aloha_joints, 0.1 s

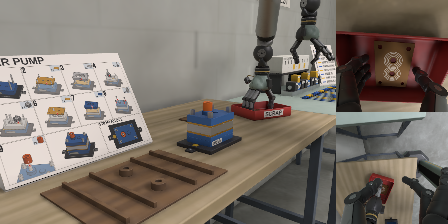R joints 108 61 -122 129 -72 -4 -25, 395 -296 222, 0 0 -100, -100 0 0, 46, tips 0 -32 145, 23 102 129, 0 31 147, -23 102 129. L joints 75 -16 -124 53 -58 5 -130, 498 -102 22, 0 0 -100, -42 -91 0, 97, tips 0 58 145, 23 -58 147, 0 -57 147, -23 -56 147. Torso joints 926. Base. Camera -30 1085 287, 64 -73 -21, -75 -66 -1
[1.312, -0.278, -2.159, 0.923, -1.010, 0.093, -2.271, 0.77, 0.000, 0.058, 0.145, 0.023, -0.058, 0.147, 0.000, -0.057, 0.147, -0.023, -0.056, 0.147, 1.877, 1.065, -2.126, 2.248, -1.253, -0.062, -0.436, 0.36, 0.000, -0.032, 0.145, 0.023, 0.102, 0.129, 0.000, 0.031, 0.147, -0.023, 0.102, 0.129, 0.926, 0.000, 0.000, 0.000]

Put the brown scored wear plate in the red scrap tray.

[1.312, -0.278, -2.159, 0.923, -1.009, 0.093, -2.271, 0.79, 0.000, 0.060, 0.145, 0.023, -0.058, 0.147, 0.000, -0.058, 0.147, -0.023, -0.058, 0.147, 1.877, 1.065, -2.125, 2.248, -1.253, -0.062, -0.435, 0.36, 0.000, -0.032, 0.145, 0.023, 0.102, 0.130, 0.000, 0.031, 0.147, -0.023, 0.102, 0.129, 0.926, 0.000, 0.000, 0.000]
